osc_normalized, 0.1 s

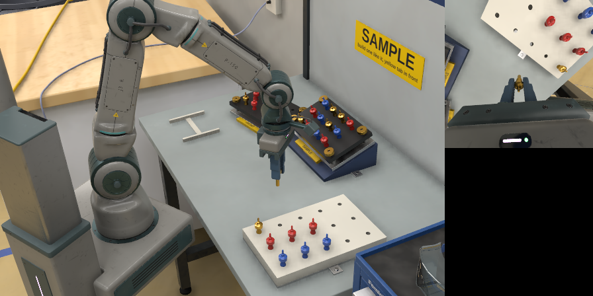R 317 -287 925, 0 0 -100, -98 -20 0, 17. Base. Camera -667 -939 1782, 64 53 -55, 60 -80 -7

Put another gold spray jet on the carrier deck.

[0.148, 0.103, 0.012, 0.000, 0.000, 0.000, 0.99, 0.000, 0.000, 0.000]
